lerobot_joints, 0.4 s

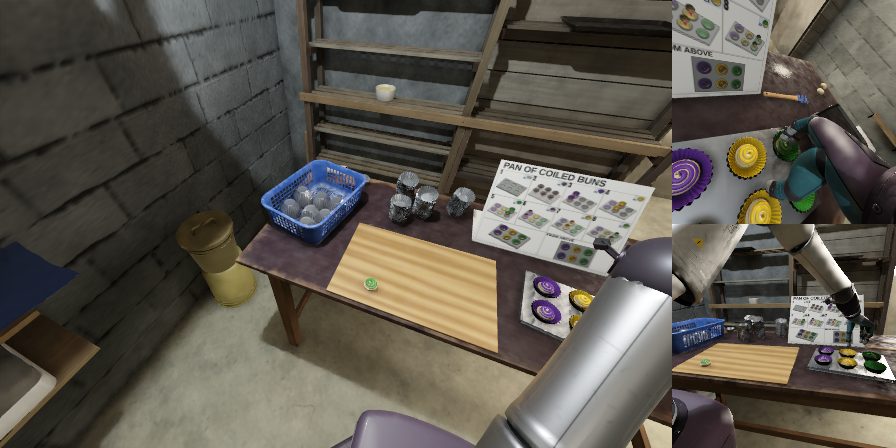R joints 24 51 -13 72 -11 23 34, 621 -381 94, 0 0 -100, 59 -81 0, 62, tips 15 8 125, 23 85 126, 7 85 126, -10 40 66, -21 39 60. Torso joints 705. Camera 19 182 744, 66 26 -70, 36 -93 0
{"j1.pos": 24.1, "j2.pos": 51.4, "j3.pos": -13.2, "j4.pos": 72.3, "j5.pos": -10.9, "j6.pos": 23.1, "j7.pos": 33.7, "grip.pos": 64, "thumb_x.pos": 15.0, "thumb_y.pos": 8.4, "thumb_z.pos": 124.6, "index_x.pos": 23.4, "index_y.pos": 85.5, "index_z.pos": 125.5, "middle_x.pos": 6.5, "middle_y.pos": 84.9, "middle_z.pos": 125.8, "ring_x.pos": -10.2, "ring_y.pos": 40.2, "ring_z.pos": 66.1, "little_x.pos": -21.0, "little_y.pos": 38.9, "little_z.pos": 59.7, "t1.pos": 705.2}

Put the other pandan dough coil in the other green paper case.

{"j1.pos": 11.0, "j2.pos": 41.3, "j3.pos": -18.0, "j4.pos": 92.0, "j5.pos": -13.4, "j6.pos": 14.1, "j7.pos": 37.6, "grip.pos": 65, "thumb_x.pos": 15.0, "thumb_y.pos": 8.7, "thumb_z.pos": 124.6, "index_x.pos": 23.4, "index_y.pos": 85.2, "index_z.pos": 125.6, "middle_x.pos": 6.5, "middle_y.pos": 85.0, "middle_z.pos": 125.8, "ring_x.pos": -10.3, "ring_y.pos": 40.2, "ring_z.pos": 66.2, "little_x.pos": -20.6, "little_y.pos": 38.9, "little_z.pos": 59.7, "t1.pos": 705.2}
